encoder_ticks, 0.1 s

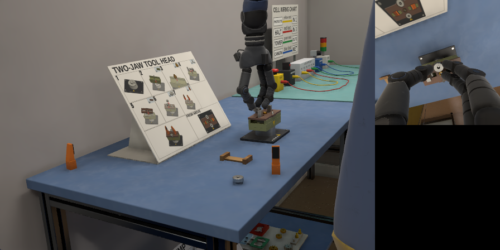R joints 131 27 -146 102 -49 28 -117, 802 -261 968, 0 0 -100, 6 -100 0, 18, tips 0 -21 176, 15 20 178, -15 20 178. Torso joints 632. Camera -172 577 1233, 83 -50 -25, -53 -85 -7
3535,2354,381,3203,1488,2369,721,18,0,-21,176,15,20,178,-15,20,178,632

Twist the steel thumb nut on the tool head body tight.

3536,2354,381,3205,1488,2368,459,19,0,-21,176,15,20,178,-15,20,178,631
